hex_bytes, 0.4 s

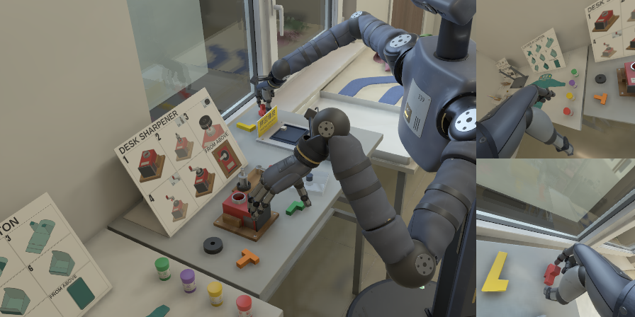R 22 937 1750, -7 100 -2, -44 -1 90, 32, tips 15 14 124, 15 79 125, 7 43 74, -10 41 66, -21 39 60. L 34 701 855, 0 100 0, 100 0 8, 96, tips 15 12 123, 21 -106 124, 4 -106 125, -13 -107 122, -28 -104 102. Base. Camera 1832, -5 55 83, 100 8 0

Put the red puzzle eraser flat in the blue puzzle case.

7DB80182B806B7680EA98800800800800800800800800800800800800800800800800800800800800800000800800800800800800800800800800800800800800800800800800
